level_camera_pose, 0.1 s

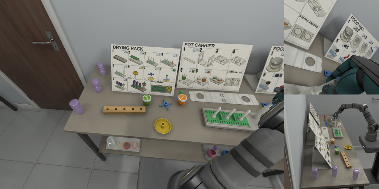R 632 500 376, -1 100 0, 62 0 79, 0, tips 12 32 104, 14 49 105, 5 38 53. Base. Head 5 50. Camera 679, 0 77 64, 100 0 0
R658625344499600500562500579000t500500500i500500500m500500500 B500500500 E500500

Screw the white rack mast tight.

R658625344500600500570500572000t503519492i503482492
